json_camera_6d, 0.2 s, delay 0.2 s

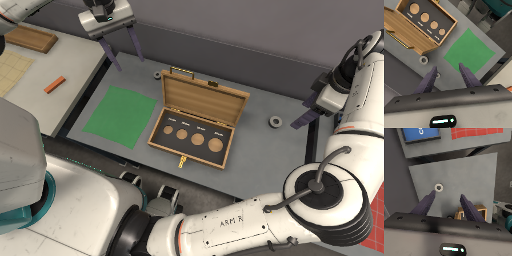R 346 -43 563, 1 36 93, -58 76 -29, 80. L -208 -221 597, 9 48 87, -88 45 -15, 70. Base. Camera 725, -1 -36 -93
{"right": {"position": [0.346, -0.043, 0.563], "rotation": [0.815, 0.536, -0.221, -0.579, 0.763, -0.288], "gripper": 0.080}, "left": {"position": [-0.208, -0.221, 0.597], "rotation": [0.465, 0.754, -0.463, -0.880, 0.449, -0.153], "gripper": 0.070}, "base": [0.000, 0.000, 0.000]}

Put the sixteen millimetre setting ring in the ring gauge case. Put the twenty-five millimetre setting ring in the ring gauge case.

{"right": {"position": [0.350, -0.049, 0.594], "rotation": [0.815, 0.536, -0.220, -0.579, 0.764, -0.285], "gripper": 0.080}, "left": {"position": [-0.216, -0.240, 0.629], "rotation": [0.663, 0.595, -0.454, -0.732, 0.642, -0.228], "gripper": 0.070}, "base": [0.000, 0.000, 0.000]}
